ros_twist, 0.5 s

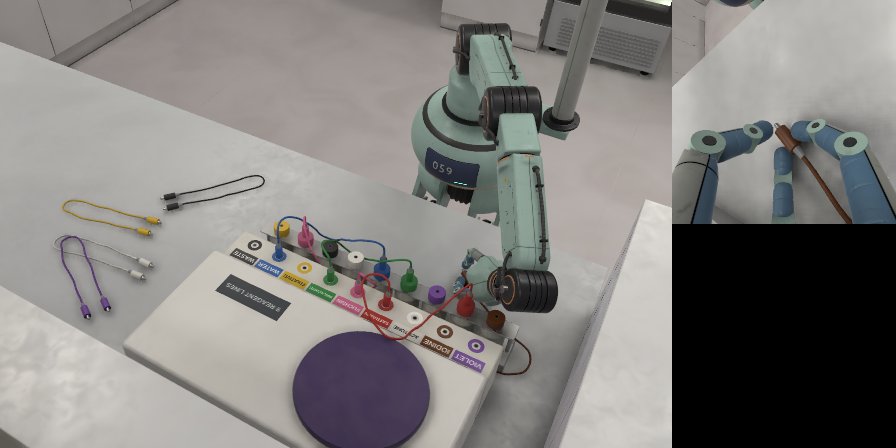R 460 194 18, -52 -53 -67, 47 48 -74, 20, tips 0 -20 147, 15 8 147, -15 8 147. Base. Camera 1360 392 1027, -62 -35 -70, -50 86 1

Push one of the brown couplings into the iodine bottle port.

twist: {linear: {x: 0.000, y: 0.000, z: 0.000}, angular: {x: 0.00, y: 0.00, z: 0.00}}
gripper: {position: 0.024}
thumb: {thumb_x: 0.000, thumb_y: 0.000, thumb_z: 0.000}
index: {index_x: 0.013, index_y: 0.009, index_z: 0.006}
middle: {middle_x: -0.011, middle_y: 0.009, middle_z: 0.006}
cmd_vel: {linear: {x: 0.000, y: 0.000}, angular: {z: 0.000}}
